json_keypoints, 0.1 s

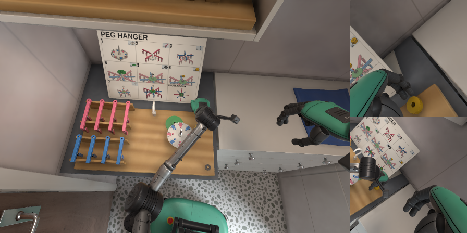R 452 -69 347, -1 -1 -100, 87 50 -2, 40, tips 15 19 124, 23 74 125, 7 74 125, -10 41 66, -22 39 60. L 595 123 45, 0 1 -100, -99 -13 0, 48, tips 15 -11 125, 24 -74 125, 6 -75 125, -10 -41 66, -22 -39 59. Base. Camera 257 215 747, 40 2 -92, 18 -98 6
{"right": {"points": [453.8, -67.5, 467.4, 426.2, -83.6, 347.9, 478.2, -53.5, 346.9], "thumb": [15.1, 19.1, 124.4], "index": [23.4, 74.4, 125.5], "middle": [6.7, 74.0, 125.3], "ring": [-10.1, 40.6, 66.3], "little": [-21.8, 38.9, 59.9]}, "left": {"points": [595.1, 122.0, 165.2, 560.8, 118.4, 45.2, 628.6, 127.3, 45.1], "thumb": [15.2, -11.3, 125.1], "index": [23.6, -74.4, 125.0], "middle": [6.1, -75.1, 124.7], "ring": [-9.9, -40.6, 65.5], "little": [-21.9, -39.5, 59.2]}, "base": [0.0, 0.0, 0.000]}

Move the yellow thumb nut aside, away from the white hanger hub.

{"right": {"points": [453.4, -67.3, 467.7, 426.0, -83.4, 348.2, 477.7, -53.4, 347.2], "thumb": [15.2, 19.0, 124.4], "index": [23.6, 73.8, 125.6], "middle": [6.8, 74.2, 125.3], "ring": [-10.2, 40.9, 66.2], "little": [-21.5, 38.9, 60.0]}, "left": {"points": [587.2, 140.2, 190.0, 554.6, 140.7, 70.4, 617.0, 136.9, 69.7], "thumb": [15.2, -18.0, 124.2], "index": [23.6, -74.3, 124.9], "middle": [6.1, -75.4, 124.8], "ring": [-9.9, -40.0, 65.8], "little": [-21.7, -39.5, 59.5]}}
